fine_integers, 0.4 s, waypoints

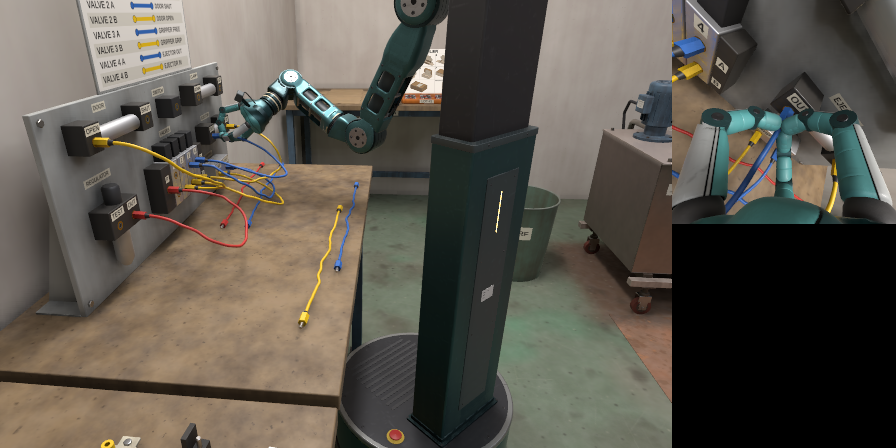R 501 329 988, 54 70 -46, 84 -51 21, 4, tips 0 -12 136, 5 3 132, -11 7 136. Base. Camera -689 865 1290, 71 -56 -42, -62 -78 -2
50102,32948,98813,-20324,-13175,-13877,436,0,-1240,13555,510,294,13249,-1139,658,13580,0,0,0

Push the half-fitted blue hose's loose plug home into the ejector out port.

50386,33080,98966,-20300,-13154,-13945,439,0,-1149,13581,822,501,13475,-933,554,13507,-20,1,-4
